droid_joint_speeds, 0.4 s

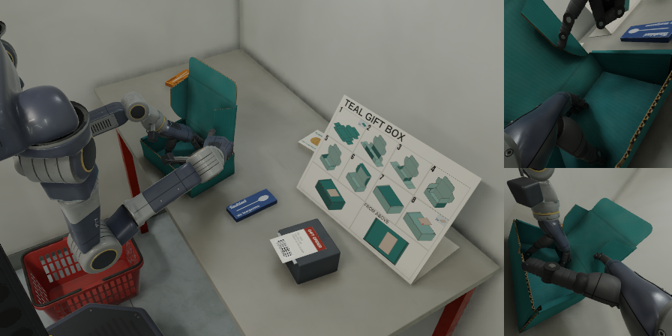R joints -49 10 49 96 36 -63 -53, 503 -42 892, 26 26 -93, 66 66 37, 62, tips 117 12 63, 31 138 102, 5 40 64, -9 38 58, -21 37 55. L joints 22 8 -34 92 10 -61 -9, 489 112 816, 2 0 -100, -94 35 -1, 90, tips 15 6 124, 21 -96 126, 4 -101 124, -12 -99 122, -28 -99 105. Torso joints 635. Base. Camera -60 -914 1774, 47 59 -66, 78 -62 0

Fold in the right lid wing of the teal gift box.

[-0.04, -0.31, -0.01, 0.36, 0.07, -0.12, 0.21, 0.35, 0.000, 0.000, 0.000, -0.017, 0.017, -0.015, 0.000, 0.000, 0.000, 0.000, 0.000, 0.000, 0.000, 0.000, 0.000, 0.00, 0.00, 0.00, 0.00, 0.00, 0.00, 0.00, 0.21, 0.000, -0.009, 0.001, 0.000, 0.004, 0.000, 0.000, 0.000, 0.000, 0.000, 0.000, 0.000, 0.000, 0.000, 0.000, 0.000, 0.000, 0.000, 0.000]
